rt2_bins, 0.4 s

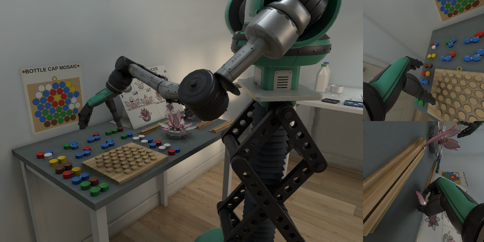R 243 -540 16, 59 -40 -70, 57 82 2, 12, tips 15 27 125, 15 66 126, 6 43 72, -10 40 64, -21 39 58. L 549 14 166, 0 0 -100, -100 0 0, 96, tips 15 12 123, 21 -106 124, 4 -106 125, -13 -107 122, -28 -104 102. Base. Camera 279 882 476, 0 -95 -32, -100 0 1

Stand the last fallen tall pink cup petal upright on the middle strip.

0 128 128 137 128 128 128 255 128 128 128 128 128 128 128 128 128 128 128 128 128 128 128 128 128 128 128 128 128 0 128 128 128 128 128 128 128 128 128 128 128 128 128 128 128 128 128 128
